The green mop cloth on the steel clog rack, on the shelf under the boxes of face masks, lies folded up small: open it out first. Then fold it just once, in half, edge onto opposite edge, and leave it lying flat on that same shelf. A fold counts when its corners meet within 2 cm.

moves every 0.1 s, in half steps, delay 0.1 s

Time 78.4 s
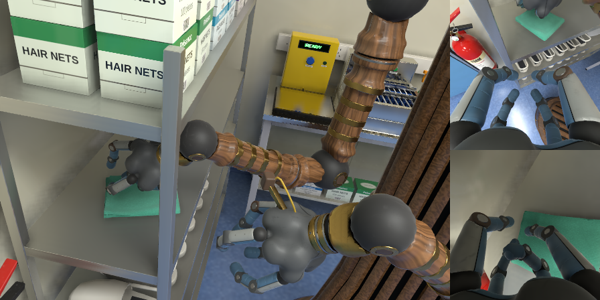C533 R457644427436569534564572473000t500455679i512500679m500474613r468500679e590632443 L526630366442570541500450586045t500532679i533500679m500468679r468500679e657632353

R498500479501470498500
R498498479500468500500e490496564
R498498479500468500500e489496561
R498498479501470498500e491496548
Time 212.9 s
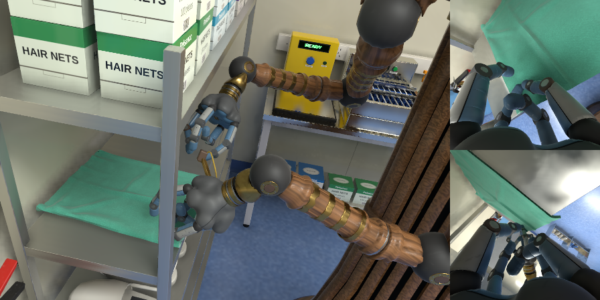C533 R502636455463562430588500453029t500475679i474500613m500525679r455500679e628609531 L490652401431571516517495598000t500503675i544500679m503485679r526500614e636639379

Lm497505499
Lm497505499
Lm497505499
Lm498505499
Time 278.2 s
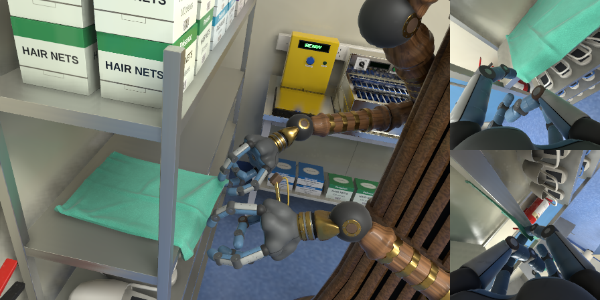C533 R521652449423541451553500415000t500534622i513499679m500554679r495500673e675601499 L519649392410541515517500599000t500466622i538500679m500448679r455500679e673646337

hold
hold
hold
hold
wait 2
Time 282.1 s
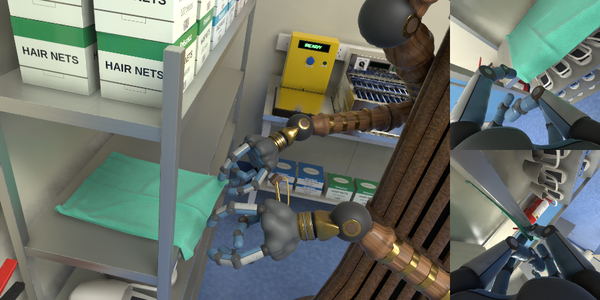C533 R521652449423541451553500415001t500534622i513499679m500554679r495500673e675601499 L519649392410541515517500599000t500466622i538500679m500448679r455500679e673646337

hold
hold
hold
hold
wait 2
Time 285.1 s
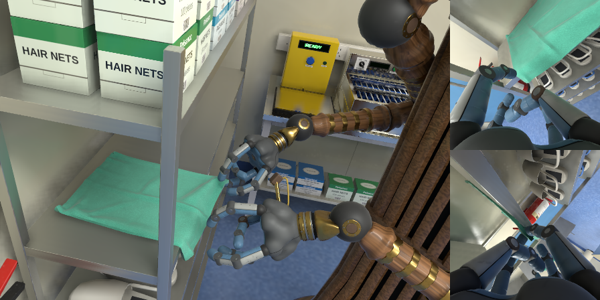C533 R521652449423541451553500415000t500534622i513499679m500554679r495500673e675601499 L519649392410541515517500599000t500466622i538500679m500448679r455500679e673646337

hold
hold
hold
hold
hold
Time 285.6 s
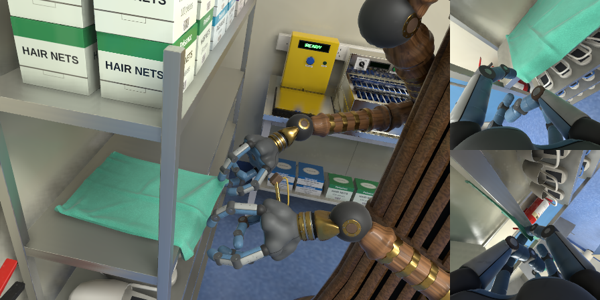C533 R521652449423541451553500415001t500534622i513499679m500554679r495500673e675601499 L519649392410541515517500599000t500466622i538500679m500448679r455500679e673646337

hold
hold
hold
hold
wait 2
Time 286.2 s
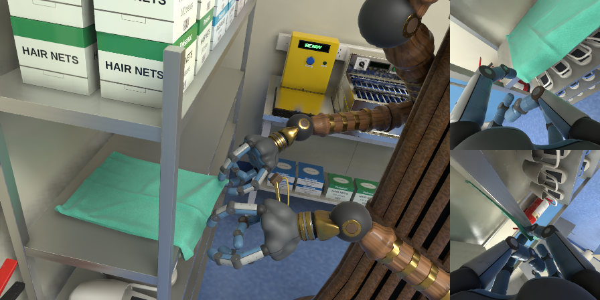C533 R521652449423541451553500415000t500534622i513499679m500554679r495500673e675601499 L519649392410541515517500599000t500466622i538500679m500448679r455500679e673646337

hold
hold
hold
hold
hold
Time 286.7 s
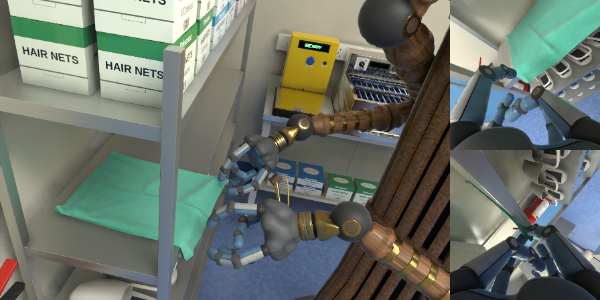C533 R521652449423541451553500415000t500534622i513499679m500554679r495500673e675601499 L519649392410541515517500599000t500466622i538500679m500448679r455500679e673646337

hold
Li511500500m500487500
Li510500500m500485501
Li511500500m500485501
Li508500500m500488500
hold
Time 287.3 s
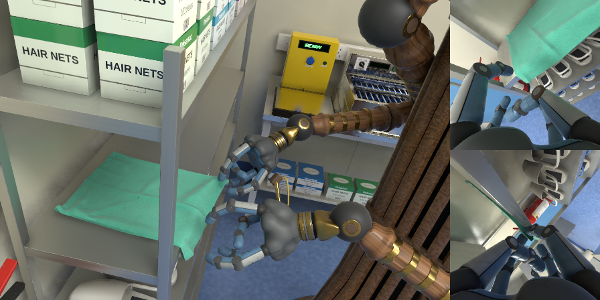C533 R521652449423541451553500415000t500534622i513499679m500554679r495500673e675601499 L519649392410541515517500599014t500466622i549500679m500433680r455500679e673646337

hold
hold
hold
hold
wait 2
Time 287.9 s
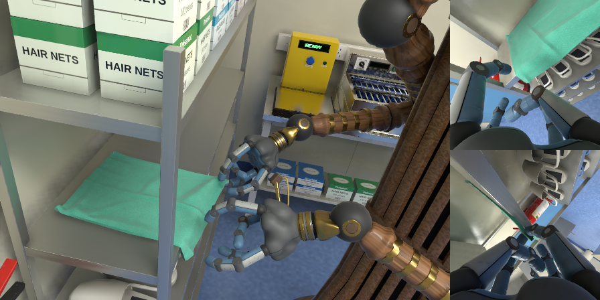C533 R521652449423541451553500415000t500534622i513499679m500554679r495500673e675601499 L519649392410541515517500599018t500466622i552500679m500428679r455500679e673646337

hold
hold
hold
hold
hold
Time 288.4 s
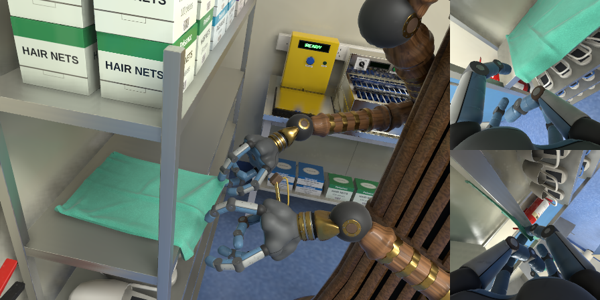C533 R521652449423541451553500415001t500534622i513499679m500554679r495500673e675601499 L519649392410541515517500599018t500466622i552500679m500428679r455500679e673646337

hold
L500504500500496500500
L500512503500492500500
L498520506500484500500
L493526510500476500500
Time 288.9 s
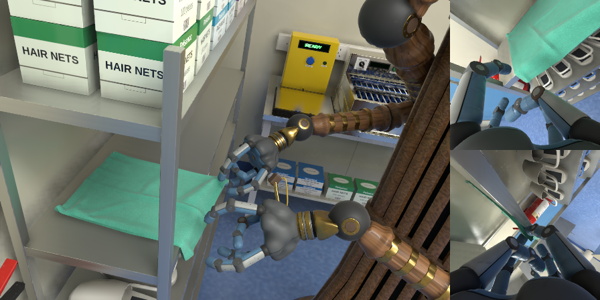C533 R521652449423541452553500415000t500534622i513499679m500554679r495500673e675601499 L519651392409541511512500599018t500466622i552500679m500428679r455500679e673646339

L488528514500472500500
L482526515500470500500
L475522514500468500500
L471520514500468500500
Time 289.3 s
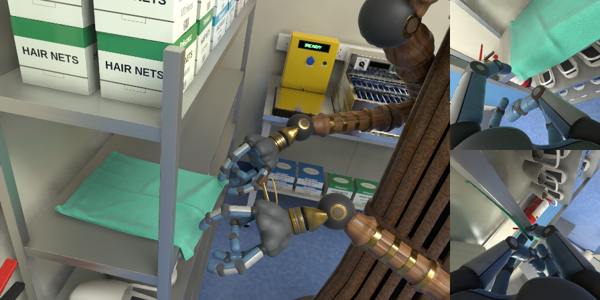C533 R521652449422541452553500415001t500534622i513499679m500554679r495500673e675601499 L515657395409541492491500600018t500466622i552500679m500428679r455500679e666647350

L464516514500472500500
L456512513500476500500
L454506514500480500500
L456500511500484500500
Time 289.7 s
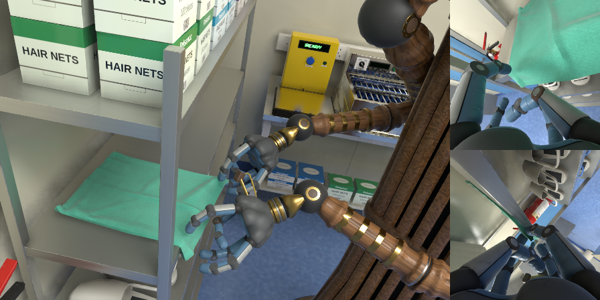C533 R521652449422541452553500415000t500534622i513499679m500554679r495500673e676601499 L506661397412540473471500596018t500466622i552500679m500428679r455500679e655645364

L463494508
L473490503500498500500
L487480501
L498470499
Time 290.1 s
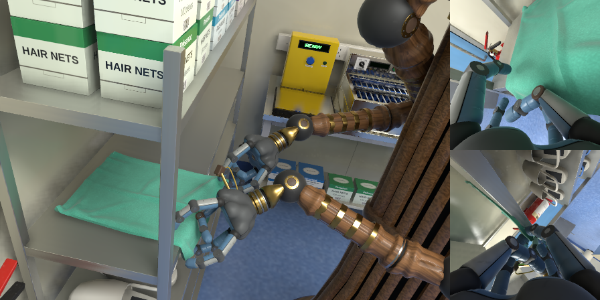C533 R521652449423541452553500415001t500534622i513499679m500554679r495500673e676601499 L498660399414540468466500594018t500466622i552500679m500428679r455500679e649644370

L511468498
L522472496
L528474495
L525474496
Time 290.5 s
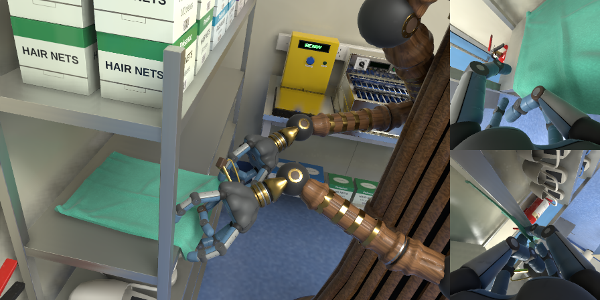C533 R521652449423541451553500415000t500534622i513499679m500554679r495500673e676601499 L501653398414540469466500594018t500466622i552500679m500428679r455500679e651644368

L518474495
L512472496
L507474497
L504478498
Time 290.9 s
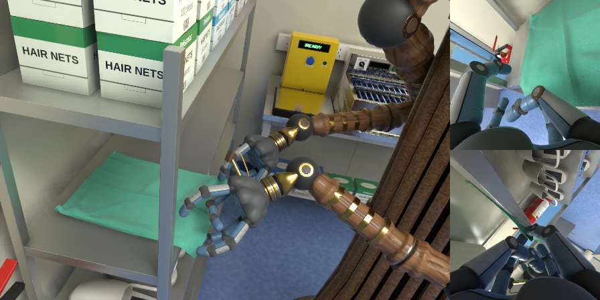C533 R521652449423540451553500415000t500534622i513499679m500554679r495500673e675601499 L505647398414540469466500594018t500466622i552500679m500428679r455500679e652645368

L501482498
L501488498
hold
L501498498
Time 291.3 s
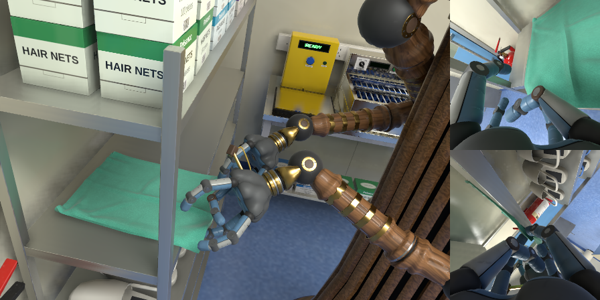C533 R521652449423540451553500415000t500534622i513499679m500554679r495500673e676601499 L505644398414540469466500594018t500466622i552500679m500428679r455500679e651645368

hold
hold
hold
hold
hold
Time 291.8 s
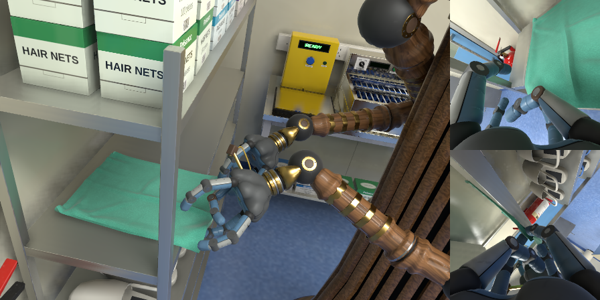C533 R521652449423541451553500415000t500534622i513499679m500554679r495500673e676601499 L505644398414540469466500594018t500466622i552500679m500428679r455500679e651645368

hold
hold
hold
hold
hold
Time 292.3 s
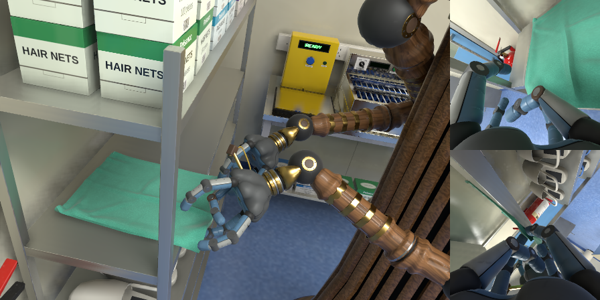C533 R521652449423541451553500415000t500534622i513499679m500554679r495500673e676601499 L505644398414540469466500594018t500466622i552500679m500428679r455500679e651645368

hold
hold
hold
hold
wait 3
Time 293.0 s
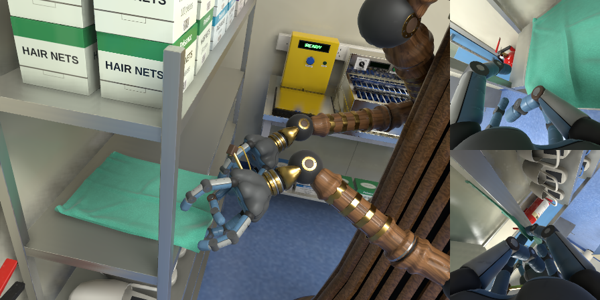C533 R521652449423541451553500415000t500534622i513499679m500554679r495500673e676601499 L505644398414540469466500594018t500466622i552500679m500428679r455500679e651645368

hold
hold
hold
hold
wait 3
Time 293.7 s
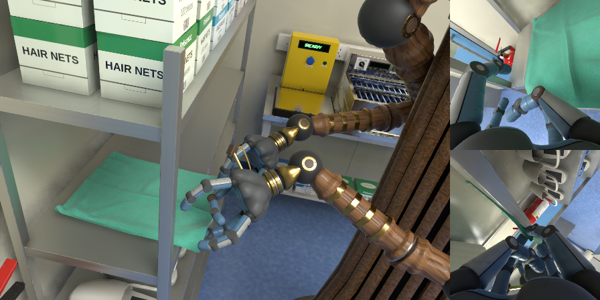C533 R521652449423541451553500415001t500534622i513499679m500554679r495500673e676601499 L505644398414540469466500594018t500466622i552500679m500428679r455500679e651645368

Lr508500502
hold
hold
Lr508500501
Lr508500501
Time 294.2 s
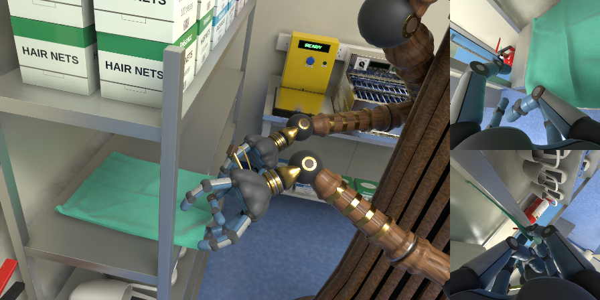C533 R521652449423541451553500415000t500534622i513499679m500554679r495500673e676601499 L505644398414540469466500594018t500466622i552500679m500428679r462500681e651645368

Lr508500501
Lr508500500
Lr510500499
Lr511500498
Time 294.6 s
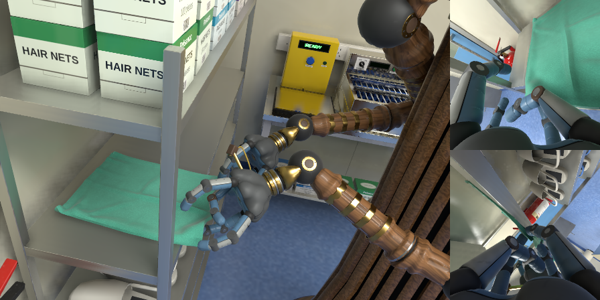C533 R521652449423541451553500415000t500534622i513499679m500554679r495500673e676601499 L505644398414540469466500594018t500466622i552500679m500428679r470500682e651645368

Lr512500497
Lr509500497
hold
hold
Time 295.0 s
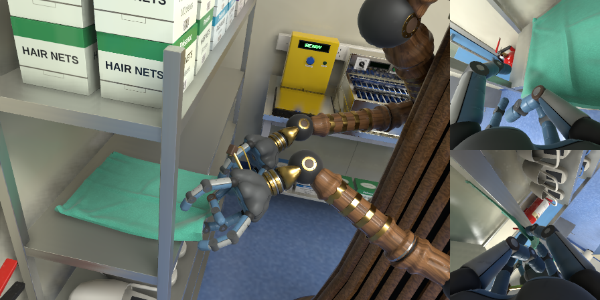C533 R521652449423541451553500415000t500534622i513499679m500554679r495500673e676601499 L505644398414540469466500594018t500466622i552500679m500428679r483500679e651645368

hold
hold
hold
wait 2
L504502498500506500500
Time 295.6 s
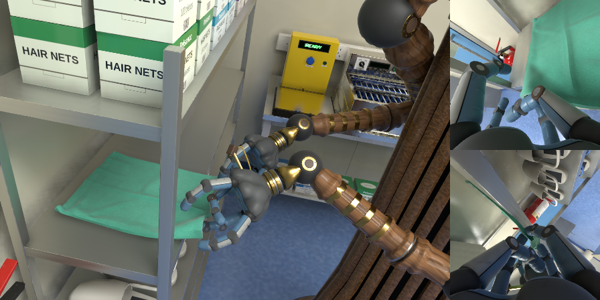C533 R521652449423541451553500415001t500534622i513499679m500554679r495500673e676601499 L505644398414540469466500594018t500466622i552500679m500428679r485500679e651645368

L505506496500514500500
L506508495500520500500
L509510494500524500500
L509512497500528500500
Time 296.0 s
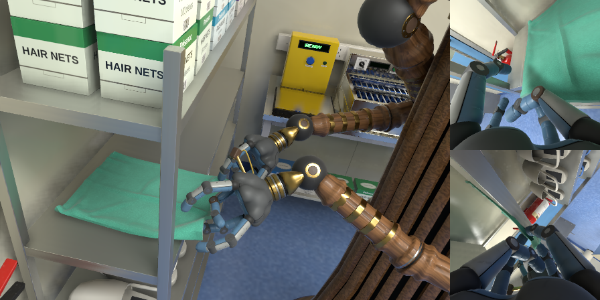C533 R521652449423540451553500415000t500534622i513499679m500554679r495500673e676601499 L505646398411540479477500597018t500466622i552500679m500428679r485500679e656646362

L508510496502528501500
L506508495502522501500
L504506498500514500500
L503502500
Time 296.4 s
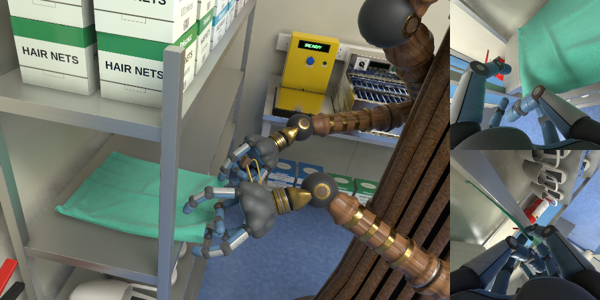C533 R521652449423541451553500415001t500534622i513499679m500554679r495500673e675601499 L507648397409540495494500600018t500466622i552500679m500428679r485500679e661647356

L503500500500502500500
hold
hold
hold
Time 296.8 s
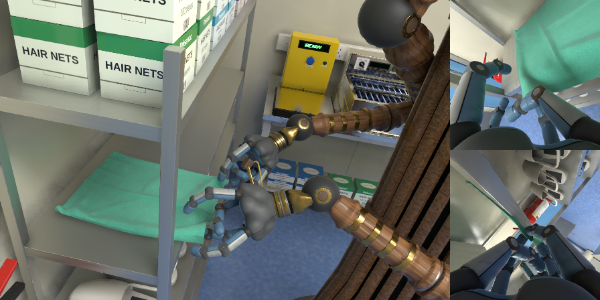C533 R521652449423541451553500415000t500534622i513499679m500554679r495500673e675601499 L507648398409541496496500600018t500466622i552500679m500428679r485500679e661647355

hold
hold
hold
hold
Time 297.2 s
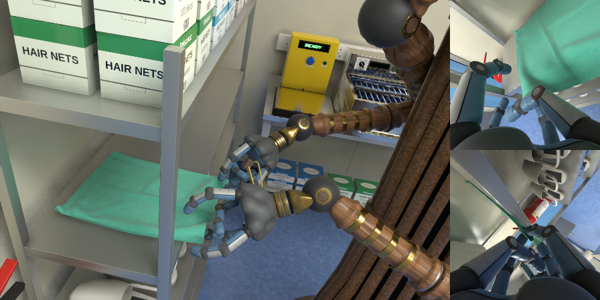C533 R521652449423541451553500415000t500534622i513499679m500554679r495500673e675601499 L507648398409541496496500600018t500466622i552500679m500428679r485500679e661647355

hold
hold
hold
hold
hold
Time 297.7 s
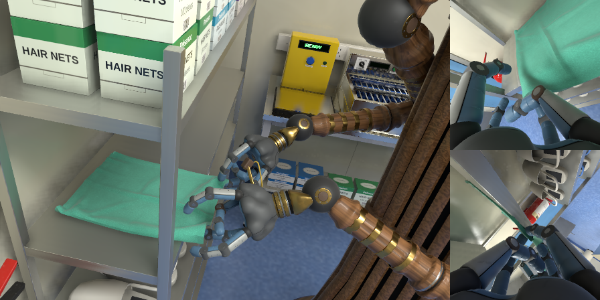C533 R521652449423541451553500415000t500534622i513499679m500554679r495500673e675601499 L507648398409541496496500600018t500466622i552500679m500428679r485500679e661647355

hold
hold
hold
hold
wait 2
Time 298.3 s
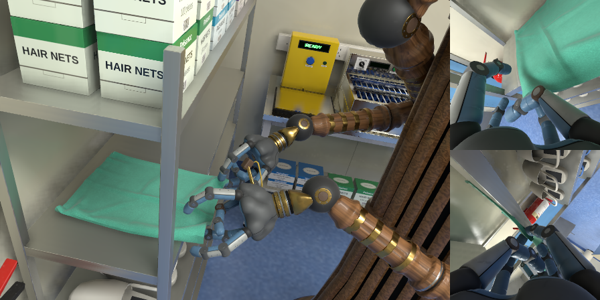C533 R521652449423541451553500415001t500534622i513499679m500554679r495500673e675601499 L507648398409541496496500600018t500466622i552500679m500428679r485500679e661647355

hold
hold
hold
hold
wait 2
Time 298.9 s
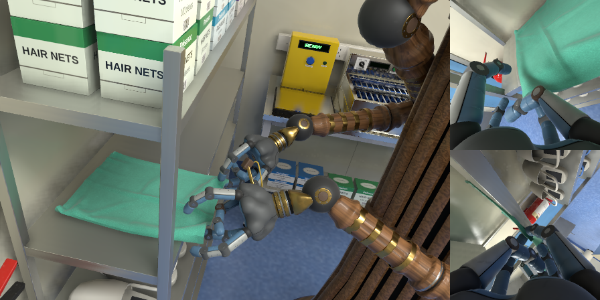C533 R521652449423541451553500415000t500534622i513499679m500554679r495500673e675601499 L507648398409541496496500600018t500466622i552500679m500428679r485500679e661647355

hold
hold
hold
hold
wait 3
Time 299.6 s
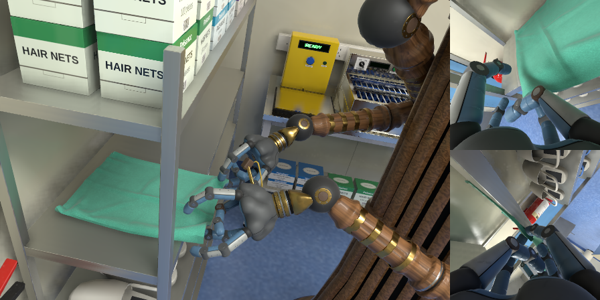C533 R521652449423541451553500415000t500534622i513499679m500554679r495500673e675601499 L507648398409541496496500600018t500466622i552500679m500428679r485500679e661647355

hold
hold
hold
hold
hold
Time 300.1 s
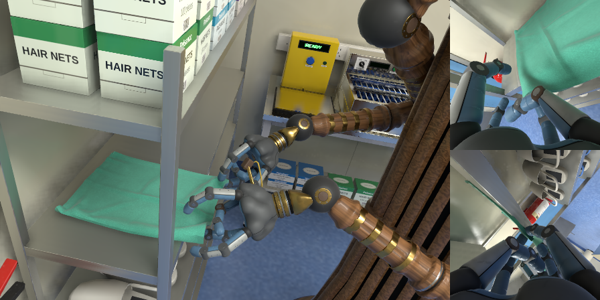C533 R521652449423541451553500415001t500534622i513499679m500554679r495500673e675601499 L507648398409541496496500600018t500466622i552500679m500428679r485500679e661647355

hold
hold
hold
hold
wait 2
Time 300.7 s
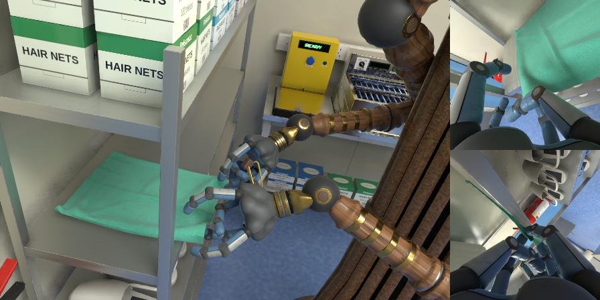C533 R521652449423541451553500415000t500534622i513499679m500554679r495500673e675601499 L507648398409541496496500600018t500466622i552500679m500428679r485500679e661647355

hold
hold
hold
hold
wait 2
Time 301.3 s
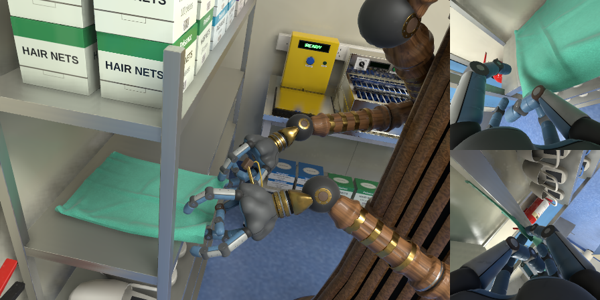C533 R521652449423541451553500415000t500534622i513499679m500554679r495500673e675601499 L507648398409541496496500600018t500466622i552500679m500428679r485500679e661647355

hold
hold
hold
hold
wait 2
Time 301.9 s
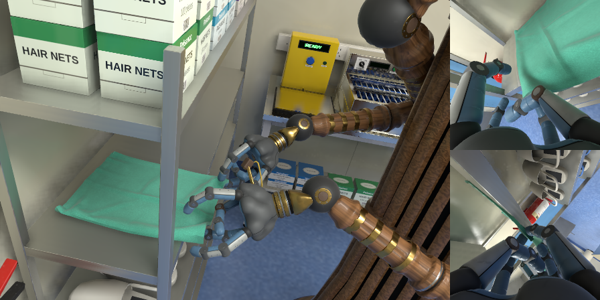C533 R521652449423541451553500415001t500534622i513499679m500554679r495500673e675601499 L507648398409541496496500600018t500466622i552500679m500428679r485500679e661647355

L501500496500508500500
L500500493500514500500
L501500488502520501500
L499500487503526500500
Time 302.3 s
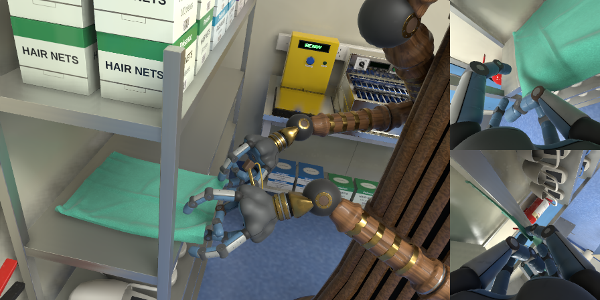C533 R521652449423540451553500415000t500534622i513499679m500554679r495500673e675601499 L507649397409541503503501600018t500466622i552500679m500428679r485500679e663647353

L498500489501528498500
L498500489500528500500
L498502489502528501500
L498500486502528501500
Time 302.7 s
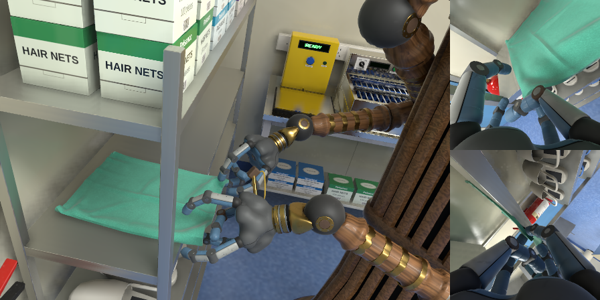C533 R521652449423541451553500415000t500534622i513499679m500554679r495500673e675601499 L506649396411541519521500598018t500466622i552500679m500428679r485500679e664647351

L498500486500528500500
L498500489500526500500
L499498492502520501500
L502500494500514500500
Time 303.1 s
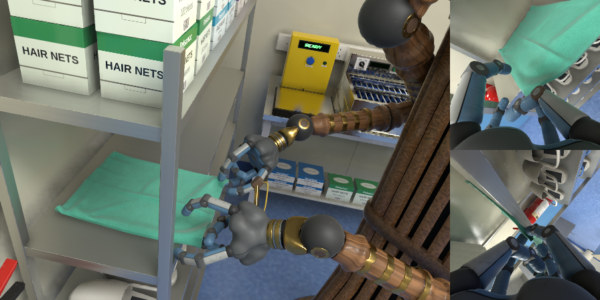C533 R521652449423541451553500415000t500534622i513499679m500554679r495500673e675601499 L505649394416541537541500591018t500466622i552500679m500428679r485500679e663647350

L502500497500508500500
hold
hold
hold
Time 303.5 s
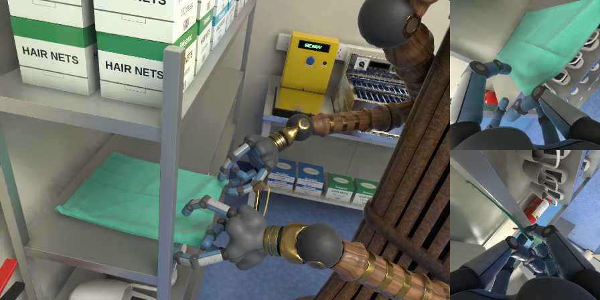C533 R521652449423541451553500415000t500534622i512499679m500554679r495500673e675601499 L505649394419540543547500588018t500466622i552500679m500428679r485500679e662647351

hold
hold
hold
hold
hold
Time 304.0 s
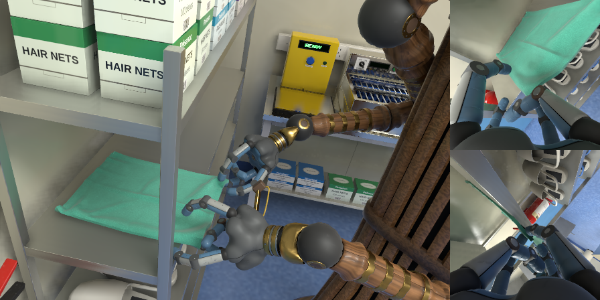C533 R521652449423541451553500415000t500534622i512499679m500554679r495500673e675601499 L505649394419541543547500588018t500466622i552500679m500428679r485500679e662647351

hold
hold
hold
hold
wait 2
